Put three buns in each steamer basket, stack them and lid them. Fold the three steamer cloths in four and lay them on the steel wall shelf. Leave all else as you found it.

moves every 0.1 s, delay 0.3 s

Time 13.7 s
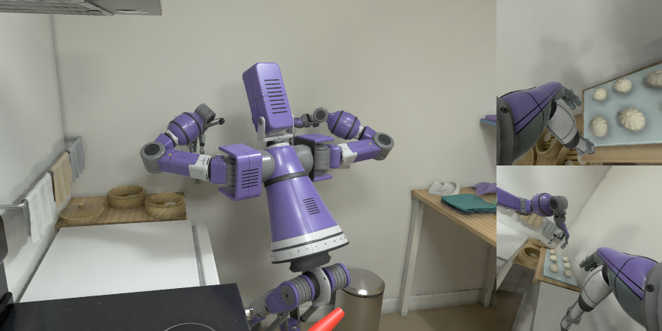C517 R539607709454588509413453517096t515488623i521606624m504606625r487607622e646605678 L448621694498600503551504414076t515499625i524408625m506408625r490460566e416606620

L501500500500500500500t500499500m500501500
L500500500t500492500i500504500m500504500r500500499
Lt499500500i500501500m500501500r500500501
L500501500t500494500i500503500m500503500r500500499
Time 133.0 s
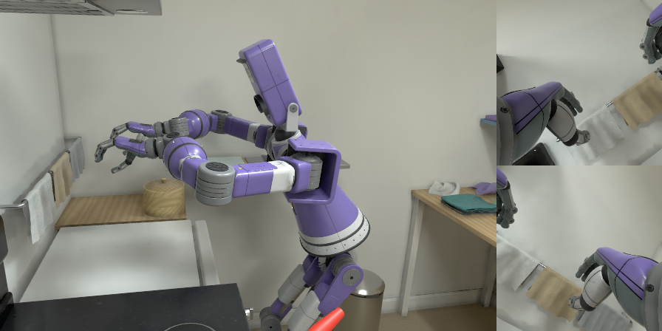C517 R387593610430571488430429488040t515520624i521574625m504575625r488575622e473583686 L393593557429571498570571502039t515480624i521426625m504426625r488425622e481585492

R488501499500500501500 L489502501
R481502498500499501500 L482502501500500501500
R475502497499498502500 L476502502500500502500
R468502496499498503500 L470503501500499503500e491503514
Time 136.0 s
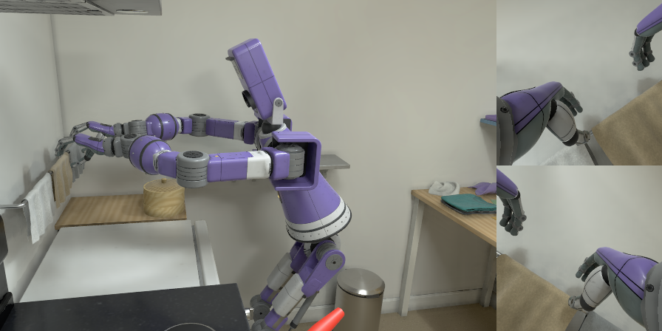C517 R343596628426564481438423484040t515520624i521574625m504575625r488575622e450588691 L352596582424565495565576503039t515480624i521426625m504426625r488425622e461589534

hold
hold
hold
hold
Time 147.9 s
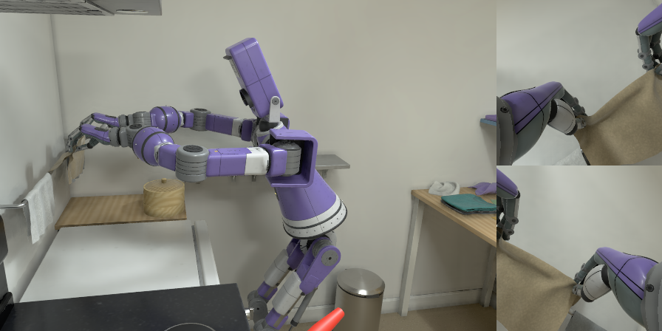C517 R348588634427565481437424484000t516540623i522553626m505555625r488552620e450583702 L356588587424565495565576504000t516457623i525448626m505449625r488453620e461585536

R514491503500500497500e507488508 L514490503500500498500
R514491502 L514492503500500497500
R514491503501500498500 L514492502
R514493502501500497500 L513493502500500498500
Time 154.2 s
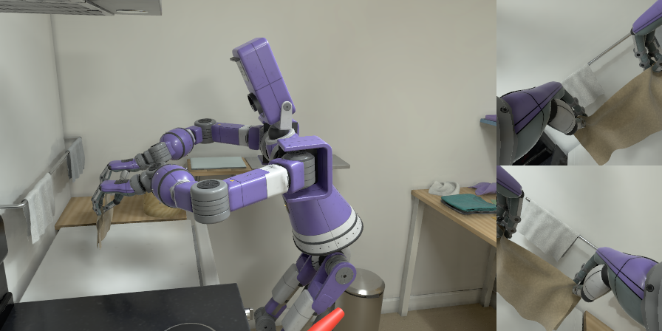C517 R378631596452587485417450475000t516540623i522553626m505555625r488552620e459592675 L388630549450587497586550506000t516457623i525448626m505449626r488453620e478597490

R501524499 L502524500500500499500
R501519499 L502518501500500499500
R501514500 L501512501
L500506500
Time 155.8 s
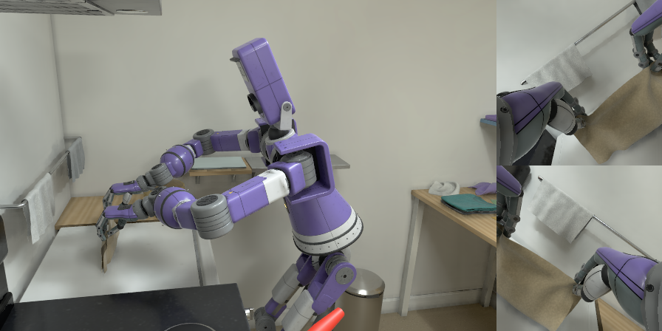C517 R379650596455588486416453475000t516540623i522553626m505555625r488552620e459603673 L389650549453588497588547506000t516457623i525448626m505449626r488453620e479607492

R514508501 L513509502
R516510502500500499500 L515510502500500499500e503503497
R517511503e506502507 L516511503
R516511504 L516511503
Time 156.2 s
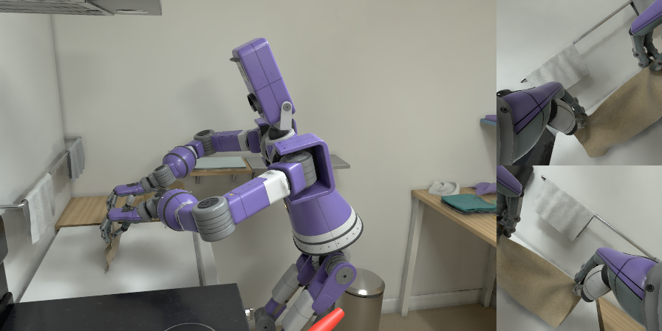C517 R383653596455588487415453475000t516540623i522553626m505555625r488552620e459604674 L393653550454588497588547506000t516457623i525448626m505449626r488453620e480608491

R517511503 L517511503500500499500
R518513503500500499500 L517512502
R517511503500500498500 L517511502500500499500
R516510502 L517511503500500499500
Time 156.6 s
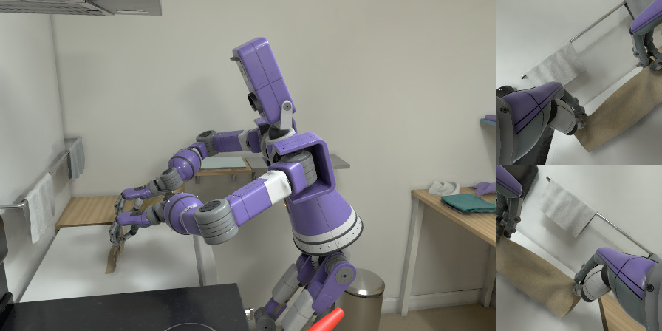C517 R390657598456589487415454475000t516540623i522553626m505555625r488552620e462605677 L400657551454589497589546506000t516457623i525448626m505449626r488453620e482610490

R517511503501500499500 L517511503
R517510503501500499500 L516511504500500499500
R516511503e504502505 L516511503e502505499
R516511503500500499500 L516511502500500499500
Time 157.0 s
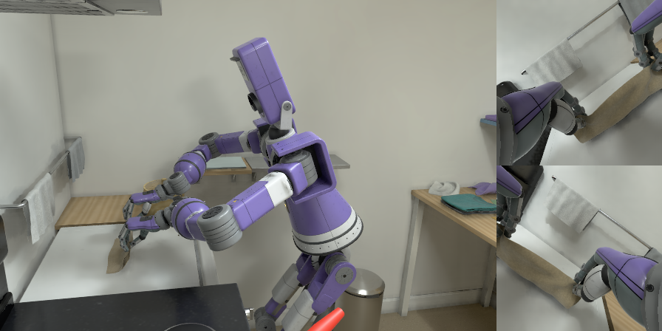C517 R397662599457590487414455475000t516540623i522553626m505555625r488552620e464608680 L407662552455589497589545506000t516457623i525447626m505449626r488453620e484613489

R517511503500500499500 L515511502500500499500
R517511503 L516511503500500498500
R517511503500500499500 L517512503
R516510503 L516511503
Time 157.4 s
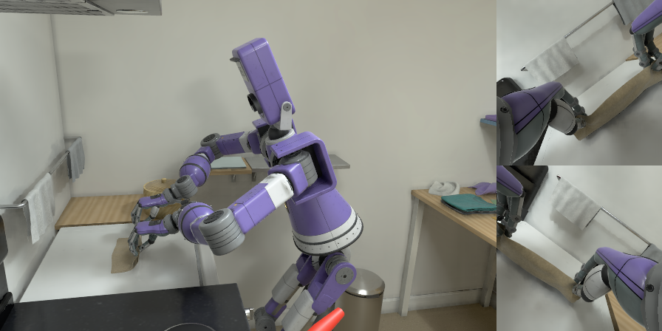C517 R405666601459590488414457474000t516540623i522553626m505555625r488552620e467610683 L414667554457590497590544506000t516457623i525447626m505449626r488453620e486617488

R516511502501500498500 L516511503500500499500
R515511502 L516511504e502505501
R515511501 L515510503500500499500
R512509502 L513507502
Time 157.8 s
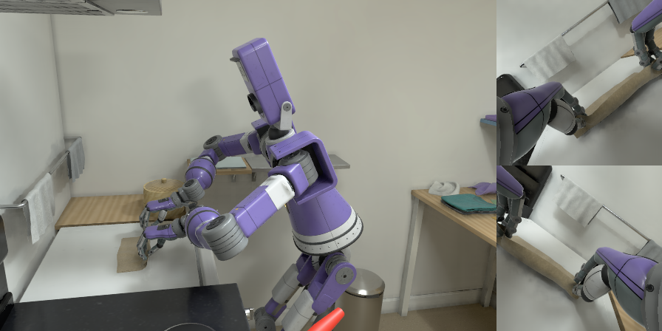C517 R411670602459591488413458474000t516540623i522553626m505555625r488552620e469613684 L420671555458591497590542506000t516457623i525447626m505449626r488453620e487619488

R509507502500500499500 L509506501
R506504502 L506505501
R503502501 L503503501
hold
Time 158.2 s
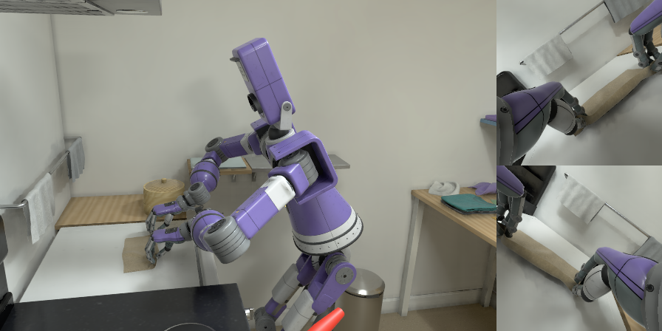C517 R416674603461591488413459474000t516540623i522553626m505555625r488552620e471615685 L426674557459591498591541506000t516457623i525447626m505449626r488453620e488622488

R500501500
hold
Rt503529486 Lt503473486
Rt502520491i498488494m499495497r499503501 Lt501482491i495512494m499504496r499495501
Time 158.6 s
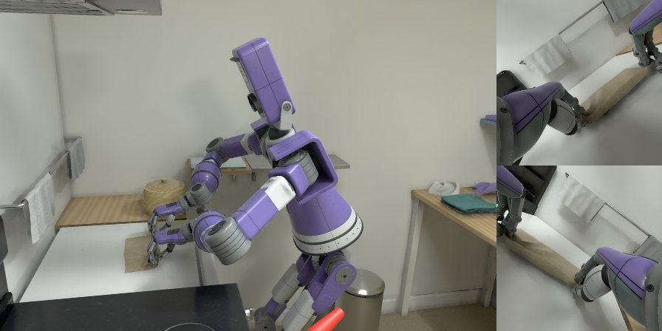C517 R417675604461591488412459474000t516540623i522553626m505555625r488552620e472615686 L427675557459591497591541506000t516457623i525447626m505449626r488453620e489623489

Rt500502498i499502498m499504499r499510501 Lt499501499i496498499m499493499r499488501
Rt499489501i499514501m499510500r499512501 Lt499514501i498488500m499486500r500485501
Rt499485502i499513500m500511501r500512501 Lt500517502i499487500m500486501
Rm500508501 Lt500516502i499488500r500490501
Ri500503499m500503500 Lt500506501i499496500m500497500
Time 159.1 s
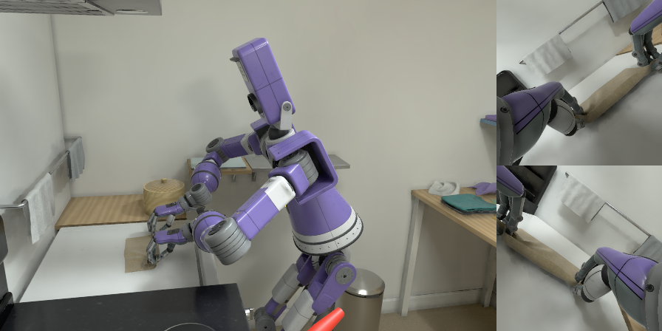C517 R417675604461591488412459474000t516541622i522556625m504558625r488558621e472615686 L427675557459591497591541506000t515457622i522445626m504445624r487446621e489623489

Rr500501500
Rt500497500i500499500m500499500
Lt500502500
Rt500496500 Lt500503500
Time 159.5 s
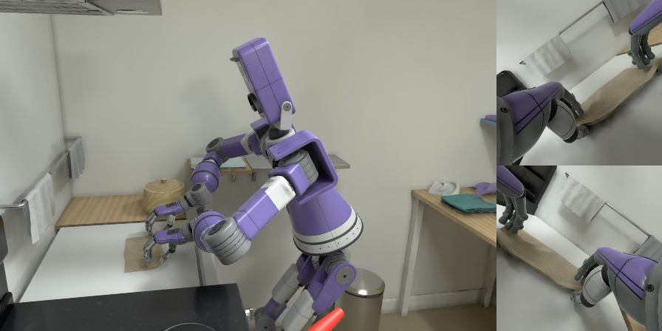C517 R417675604461591488412459474023t515529624i521567625m504567625r488567622e472615686 L427675557459591498591541506023t515472624i521433626m504434625r487433622e489623489

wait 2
R502497501 L502497500t500503501
R504492501t500496501e500493503 L505492500
R505486502t500498501 L507485500
R506482502i500501500m500501500r500501500 L507482499500500499500i500499500m500499500r500499500
R504477505501499498500t500501500 L506480496500503498500t500499500
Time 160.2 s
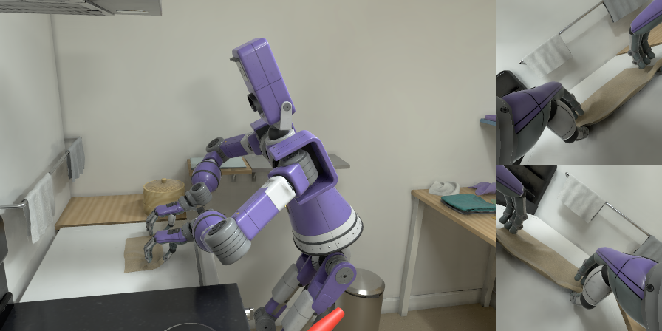C517 R418675604461592489412460474025t515526624i521566625m504566625r488567622e472615686 L428674557459591497591541506025t515474624i521434626m504434625r487433622e489623488

R499472508501498495500t500500499i500503500m500503500r500502500 L504478493499506496500t500501500i500498500m500497500r500497500e503478485
R492471510502498493500r500502500 L501479489499508494500r500498500e506473481
R486472512503498491500t500499500m500502500r500502500 L498480486499510493500i500498500r500498500e510471479
R482474512503497490500t500498500i500502500m500502500r500502500 L496482485499511493500t500502500i500497500m500498500r500498500
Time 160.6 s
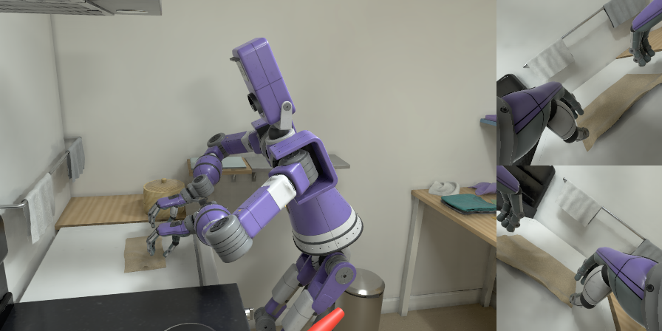C517 R420666606463592489412461473027t515525625i521567626m504567625r488568622e473611689 L430667556461592498592539503027t515475625i521433626m504433625r487432622e490620486

R481473513503497490500t500497501i500503500m500503500r500503500 L496481485499512493500i500498500
R482474513503497490500t500497500i500503500m500503500r500503500 L496482485499512492500t500503500i500497500m500497500r500497500
R483474512503498491500 L495483485499511492500t500502500i500499500m500499500r500499500
R485478510502498492500t500498500i500502500m500502500r500502500e496479498 L496486487499510493500t500503500i500497500m500497500r500497500
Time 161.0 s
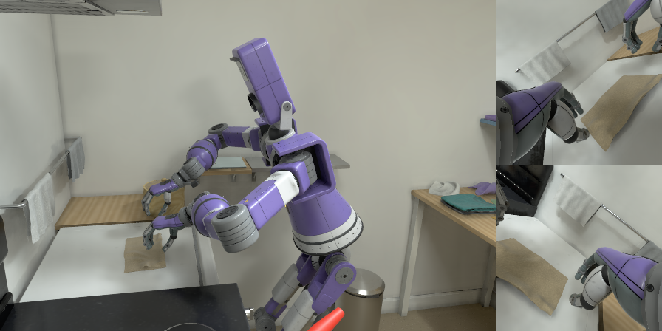C517 R414655610475596492409474468031t515524624i521570626m504570625r488570622e474600692 L430659551470595502595530489031t515476625i521430626m504430625r487429622e494608478

R488482508502498493500i500502500m500502500r500502500 L496487489499508495500t500501500i500499500m500499500r500499500
R491487507502499494500t500498500 L497490493500506496500t500502500i500498500m500498500r500498500
R493490505501499496500 L498492495500504497500
R496495503 L499497497500503498500e502492499
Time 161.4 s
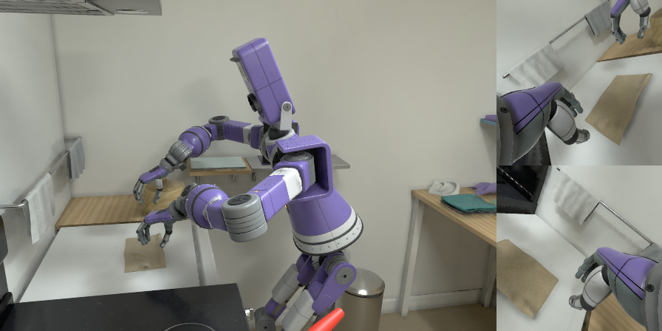C517 R408646615487599495408486464037t514521624i521573626m504573626r488574622e473591692 L429653545480598505594520474037t515479625i521427626m504427625r487427622e499599472

hold
hold
R500502500
hold
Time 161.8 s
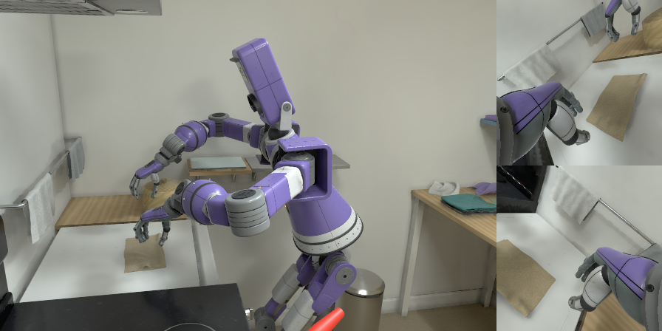C517 R406642616492600496408491463040t514519624i521574626m504574626r487575622e472588691 L429650543484599506593517469039t515480625i521426626m504426625r487426622e501595471

hold
R502499500 L499501501500502500500
R504499501 L498502501499505500500
R506497503 L497503502499508499500
R507496504 L496503503499511499500t500499500i500501500m500501500r500501500
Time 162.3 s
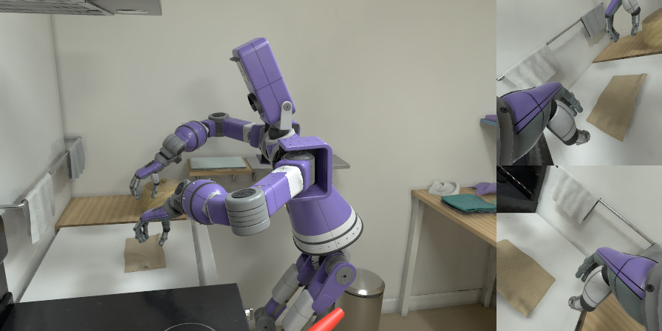C517 R406642616492600496408491463040t514519624i521574626m504574626r487575622e472587691 L428650543484599506593517468039t515480625i521426626m504426625r487425622e501594471

R509495505 L496505504498514498500
R511494505500499500500 L495506504497517498500t501498500r500502500
R512494506 L494506505497518498500i500501500m500501500
R512494507 L494506505498517498500t500498500i500502500m500502500r500502500
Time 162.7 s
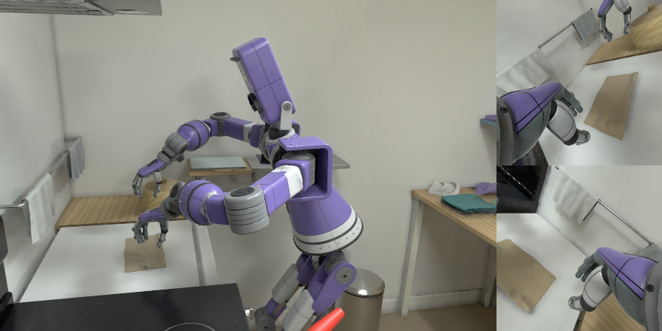C517 R408641618492600496408491463040t514519624i521574626m504574626r487575622e474587693 L427652544486599506589515457039t515480625i521426626m504426625r487426622e500593471

R511494507 L494507506498517498500e487491509
R511494506500499500500 L493507505498517498500i500502500m500502500
R511494506 L493506505498518498500t500499500r500501500
R511494506 L494507505497518498500r500501500
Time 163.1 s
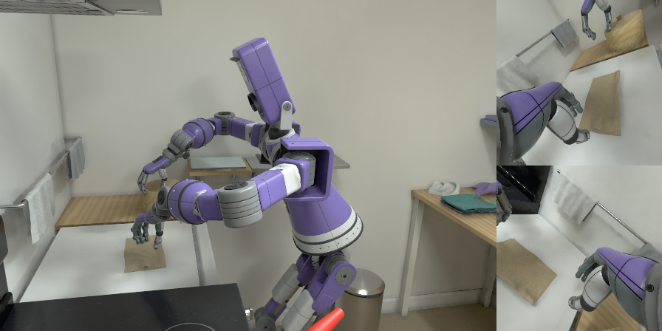C517 R413638621492600496408491462040t514519624i521574626m504574626r487575622e478587696 L425654546491599505576510435035t515478625i521428626m504428625r487428622e496591473

R511494506500499499500 L495507505497518498500t500499500i500501500m500501500r500501500
R511494506 L496507505497518498500t500498500r500502500
R511493506 L496508505498518498500i500502500m500501500
R511494506 L495508505498517498500i500501500
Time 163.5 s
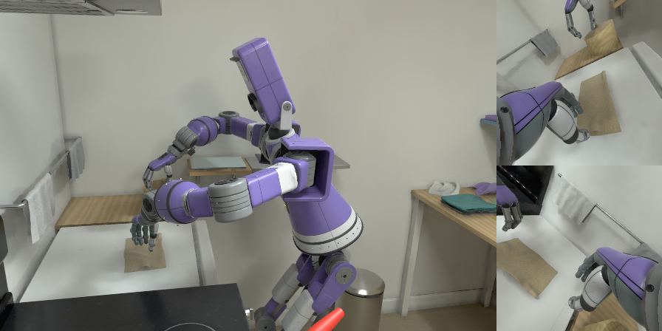C517 R418636623491600496408491461040t514519624i521574626m504574626r487575622e482587700 L423657548495600503557505418033t515477625i521430626m504430625r487429622e491590477

R510495505500499500500 L495511505498515498500i500501500m500501500
R508495504 L496515505498512499500
R506496504 L498522503499507499500e492510510
R505497503 L498526501
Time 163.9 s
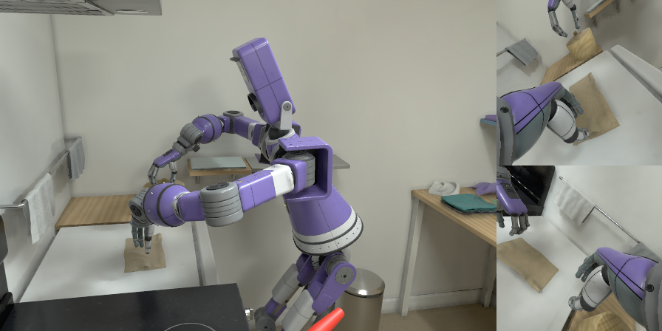C517 R422633626492600496409491460040t514519624i521574626m504574626r487575622e486586702 L421660550499600501535501407030t515476625i521431626m504431625r487431622e485595482

R503497503 L499525500
R502497502 L500521500
L500516500
R501500501 L501513501
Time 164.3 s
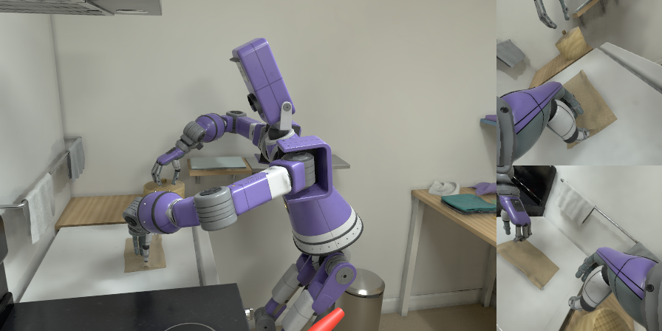C517 R425632627492600496409491460040t514519624i521574626m504574626r487575622e490587704 L420670551500600500527500404029t515475625i521431626m504431625r487431622e481599487

L500506501
hold
hold
hold
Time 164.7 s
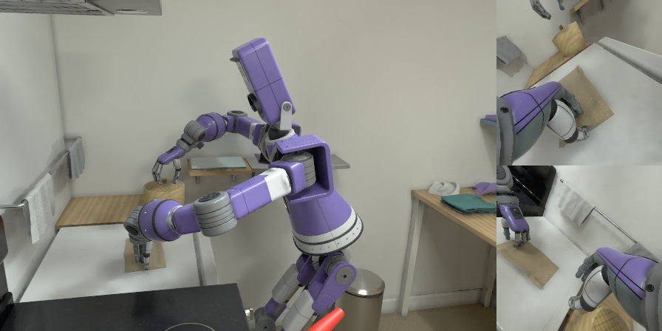C517 R425631628492600496409491460040t514519624i521574626m504574626r487575622e491587704 L420676551500600500527500404029t515475625i521431626m504431625r487431622e481604488

L500501500
L500502500
L500503500
L500503500
L500503500
L500503500
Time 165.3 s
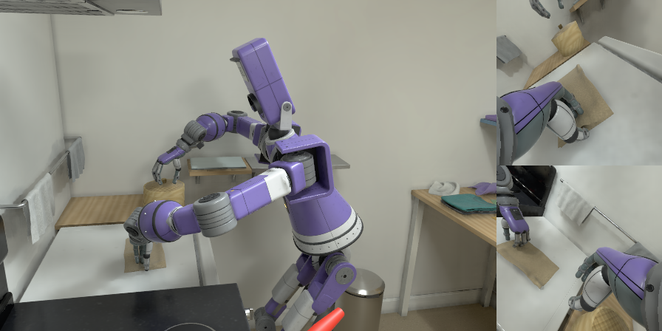C517 R425631628492600496409491460040t514519624i521574626m504574626r487575622e491587704 L420676551500600500527500404029t515475625i521431626m504431625r487431622e481604488

L500504499
Lt500499499i501500500
L501503499t500496499i500501500r500505500
Lt500492498i500504499m500502499r500506500
Lt501488498i500506499m500503500
Lt501487497i500508498m500504499
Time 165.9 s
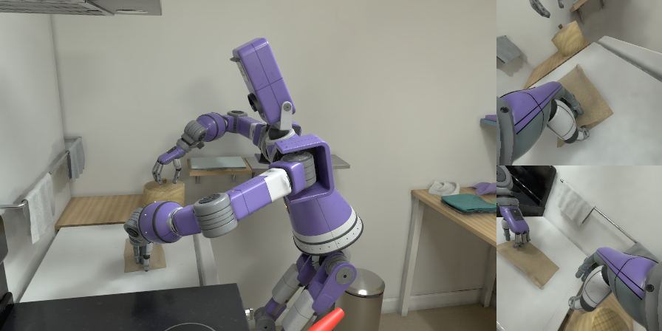C517 R425631628492600496409491460040t514519624i521574626m504574626r487575622e491587704 L420677551500600500527500404028t515475624i521432625m504432625r487431622e481605489

Lt500504501i500499501m500499501r500499500
Lt500502501i500500501m500500501r500502500
L500503500t500501500i500500501m500501500r500503500
L500503500t500498500m500501500
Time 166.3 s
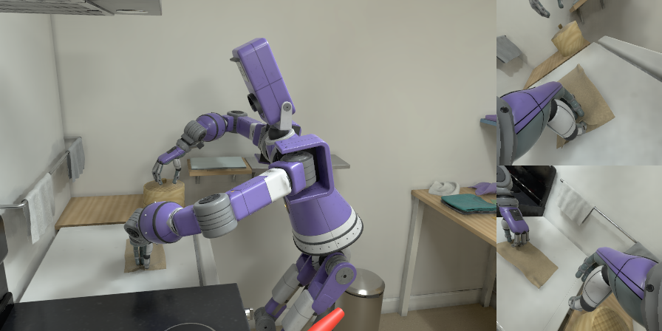C517 R425631628492600496409491460040t514519624i521574626m504574626r487575622e491587704 L420677551500600500527500404010t516462622i521438624m504435624r487437622e481605488

Lm500501500r500502500
hold
Lt500496499i500501500m500501500r500501500
Lt500492498i500504499m500503500r500501500
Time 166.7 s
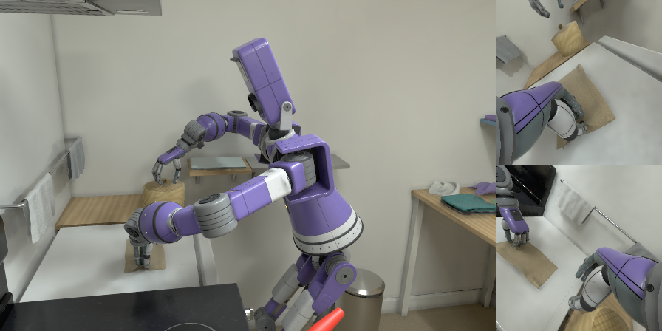C517 R425631628492600496409491460040t514519624i521574626m504574626r487575622e491587704 L420677552500600501527500404013t516465623i521439625m504436624r487439622e481605488

Lt501487496i500507498m500504499r500501500
Lt501486495i500509497m500505499r500502500
Lt502484493i499510496m500506498r500502500
Lr500502500
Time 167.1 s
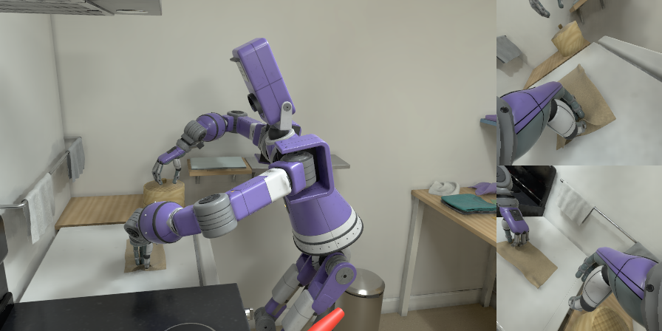C517 R425631628492600496409491460040t514519624i521574626m504574626r487575622e491587704 L420677551500600500527500404005t516460622i521441624m504439624r487441622e481605488

L500503499t503482491i499513495m500505498r500502500
Lt504482491m501505498
Lt504481491i500514495
Lm501506498r500501500
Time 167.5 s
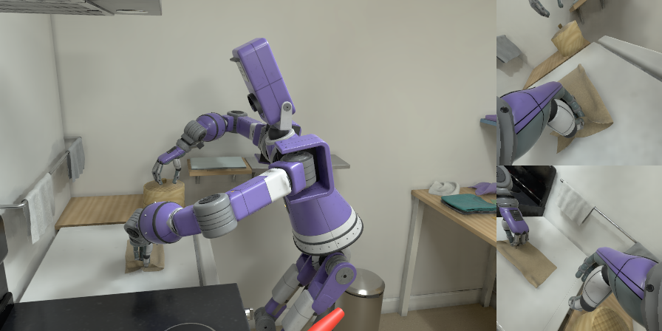C517 R425631628492600496409491460040t514519624i521574626m504574626r487575622e491587704 L420677551500600500527500404000t514455620i520443623m504442623r487443622e481605488

Li499515494m500506498r500501500
Lt505483491r500502500
Lm500506498
Lm500506498
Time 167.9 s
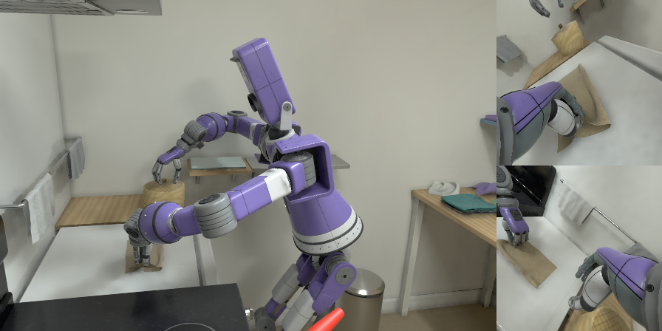C517 R425631628492600496409491460040t514519624i521574626m504574626r487575622e491587704 L420677551500600500527500404000t513453619i521444624m505443623r487444622e481605489

Lt506482492i500514495
hold
Lt506482491i500515494m500507497r500501500
Lt506481490r500502500
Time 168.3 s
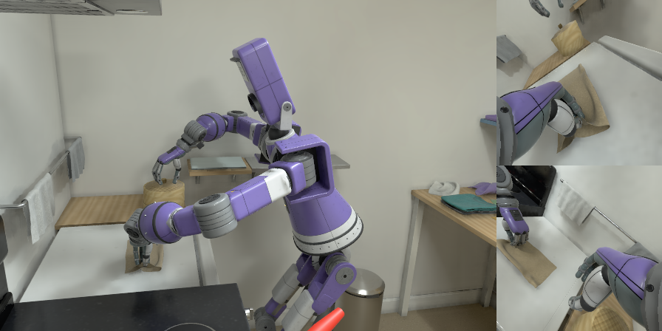C517 R425631628492600496409491460040t514519624i521574626m504574626r487575622e491587704 L420677551500600500527500404000t512453619i520445623m504444623r487446622e481605489

Li498514494m501508497
hold
hold
Lt506480490
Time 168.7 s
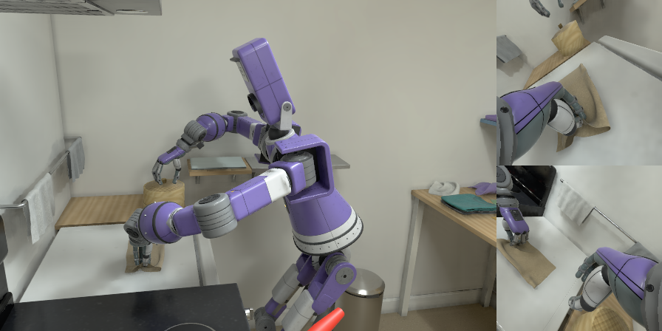C517 R425631628492600496409491460040t514519624i521574626m504574626r487575622e491587704 L420677551500600500527500404000t513452620i523447624m504444624r487447622e481605489

Li499514494
Lm500507497
Li498515494r500501500
hold
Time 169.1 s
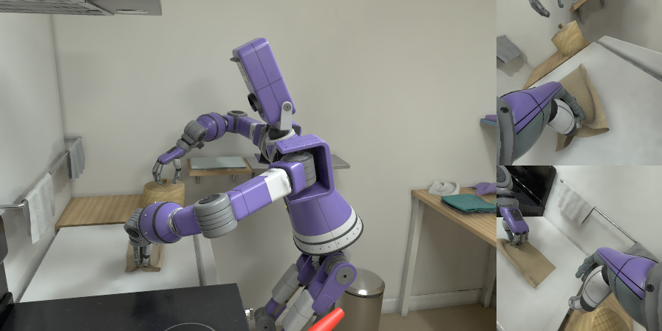C517 R425631628492600496409491460040t514519624i521574626m504574626r487575622e491587704 L420677551500600500527500404000t512452620i521446624m505445624r487448622e481605488

Lt506479489m500508497
hold
Li501515493r500501500
Lt508478489
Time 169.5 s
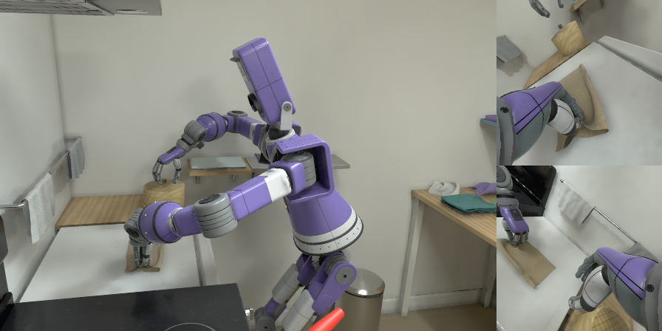C517 R425631628492600496409491460040t514519624i521574626m504574626r487575622e491587704 L420677551500600500527500404000t511453621i519447624m504445624r487449622e481605489

L500500500
hold
L500499501m501508496
L499497503i501516493
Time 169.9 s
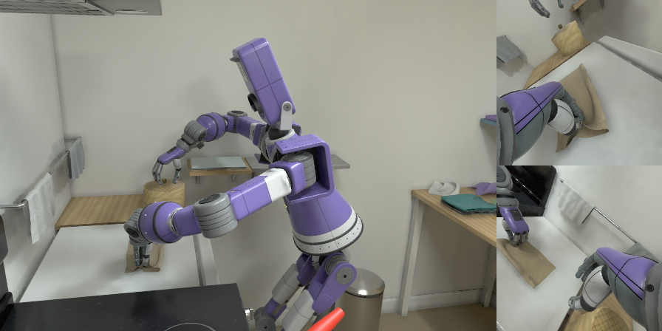C517 R425631628492600496409491460040t514519624i521574626m504574626r487575622e491587704 L420677551500600500527500404000t511453621i519447624m503445624r487449622e481605489

L499494504
L499493504
L499493503t505477488i496514493m501509496
L499493503i495513494r500501500
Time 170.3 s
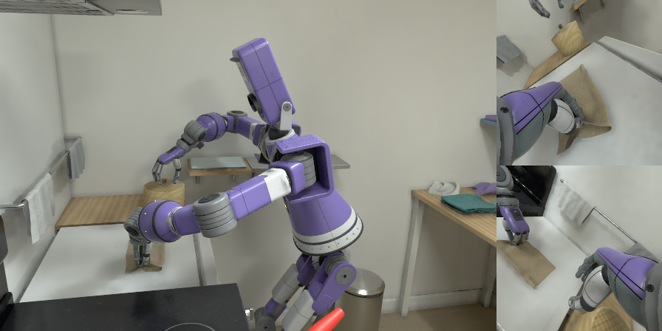C517 R425631628492600496409491460040t514519624i521574626m504574626r487575622e491587704 L420676552500600500527500404000t513453621i522448624m504445625r487450622e481605489

R500500500 L500492503
L500492503
L500494501t507480489i497514493
hold
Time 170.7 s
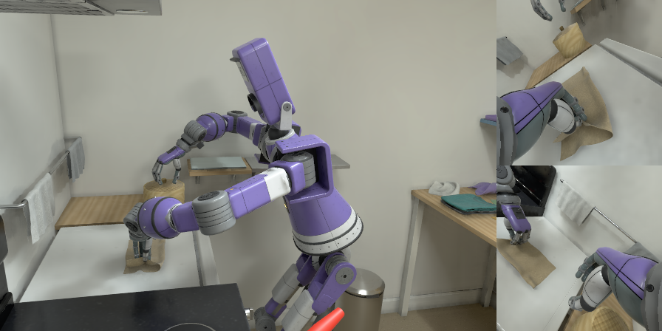C517 R425631628492600496409491460040t514519624i521574626m504574626r487575622e491587704 L419673553500600500527500404000t512450620i523449624m504444625r487450622e480603489

hold
hold
hold
hold
